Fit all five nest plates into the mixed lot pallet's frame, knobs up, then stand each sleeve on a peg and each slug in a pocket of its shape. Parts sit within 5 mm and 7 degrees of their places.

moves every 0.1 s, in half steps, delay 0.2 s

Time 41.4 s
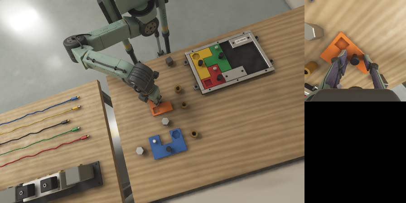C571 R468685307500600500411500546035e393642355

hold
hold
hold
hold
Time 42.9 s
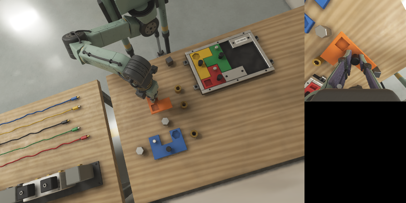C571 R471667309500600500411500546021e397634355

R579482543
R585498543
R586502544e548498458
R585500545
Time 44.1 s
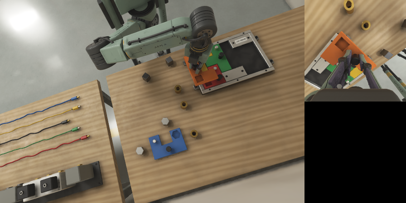C571 R524663338499600500412499547021e436626333

R583502547e588502483
R583498550e593508483
R582496548501502499500
R580496547
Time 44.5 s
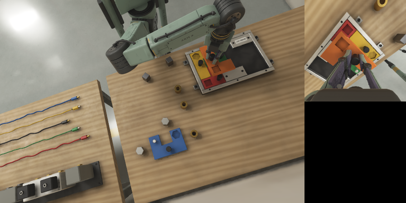C571 R540663348499600500412499547021e456627329

R579500548
R572518541e579518500
R561538530
R537552517
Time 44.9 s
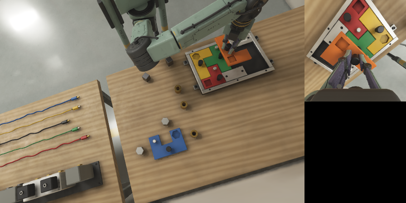C571 R557664357499600500412499548021e475627330

R513552507
R500542500
R497528497
R497512500
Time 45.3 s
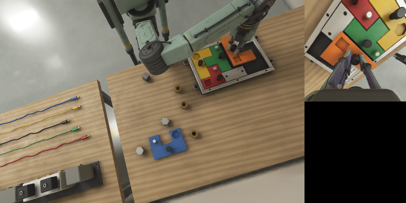C571 R562675360499600500412499548021e479632328

hold
hold
hold
hold
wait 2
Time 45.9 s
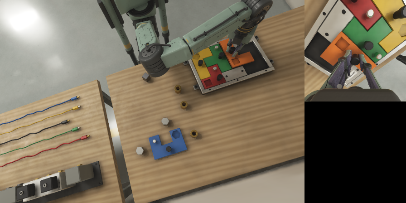C571 R561677360499600501412499548021e479633328

R500500500
R501502501
R501504501
R500508500
R499512499
R500514497
R501512499
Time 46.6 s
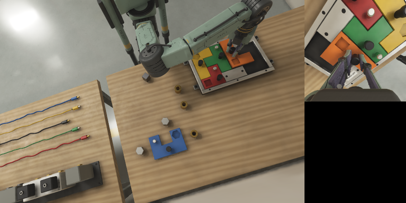C571 R561678360499600501412499548021e479634327

R501510501
R501506501499500499500
R500502500
hold
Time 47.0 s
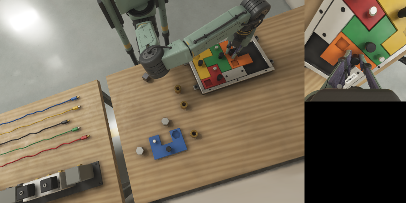C571 R561681360500600500412500548021e479635327

hold
hold
R500502500500500500525
hold
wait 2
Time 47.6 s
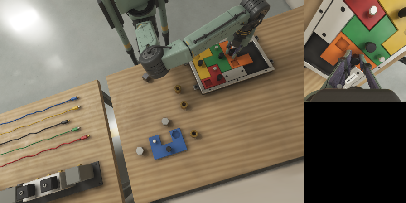C571 R561681360500600500412500548027e479635327

hold
hold
hold
hold
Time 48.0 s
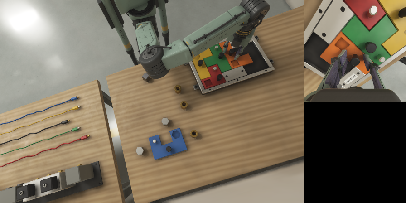C571 R561681360500600500412500548046e479635327

R500484500
R501464499
R496442493500502500500
R487432482
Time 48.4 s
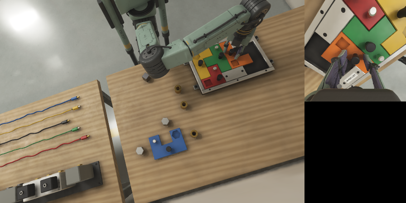C571 R562677360500600500412500548046e479634327

R470446456500506500500
R456474433500510500500
R445492422500514500500
R441498423500516500500e429506491
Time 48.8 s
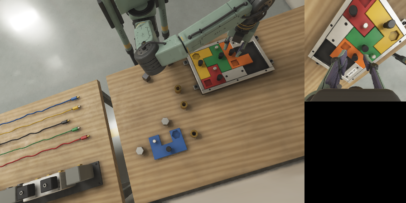C571 R554667349500600500415500553046e472631327

R438498421499518501500
R442496419499518501500
R444500418501518501500
R442504419501518501500
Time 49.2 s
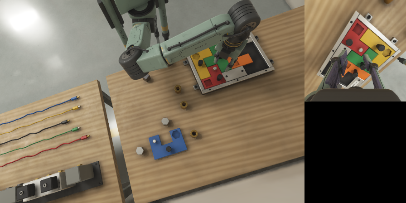C571 R543666334500600500422500562046e458633326

R445504419499520501500e449506503
R448502419499522501500
R448502422499522501500
R445502419499522501500
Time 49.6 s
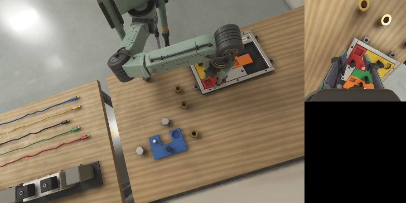C571 R531666317500600501432499573046e447636326

R442502419499522501500
R442502422500520500500e467504507
R442504422499520499500
R444502423497520500500
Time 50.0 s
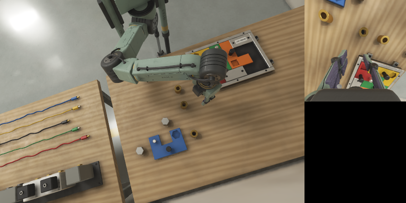C571 R517667297500600501446499584046e439638327

R446502421499520501500
R448500419500520500500e494498503
R446498418500518500500
R446494421499516501500
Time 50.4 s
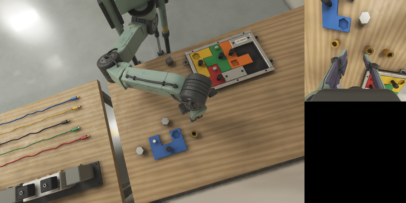C571 R506667280500600501459499591046e436639327

R445494419499514501500
R444494421497512500500
R446500424497510500500e521496496
R452510424499508501500
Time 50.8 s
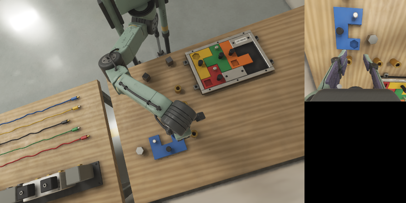C571 R494666263501600501468499595046e438639326

R463536438
R476562459
R484572479
R492564494e466528497
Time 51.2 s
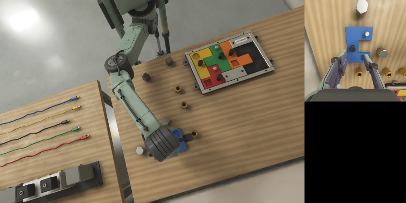C571 R486675252500600501471499596046e442642324

R497548500
R499532499
R501516499
hold
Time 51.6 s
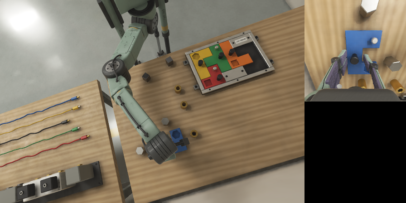C571 R485685251500600501471499596046e438647323

hold
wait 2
R506498500500500500493
R507498499500500500460
R506498500500500500460
